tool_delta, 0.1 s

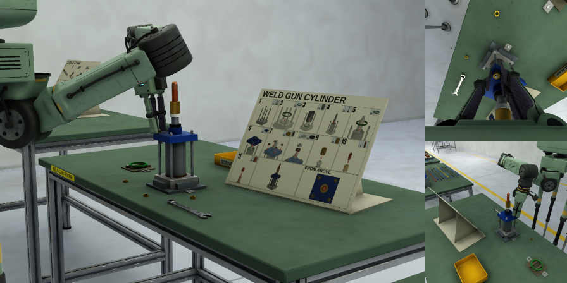R -157 237 1668, 14 99 -3, 40 -3 92, 19. Base. Camera 408, 0 17 99, 100 0 0

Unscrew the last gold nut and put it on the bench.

R500500500500500506500 B500500500
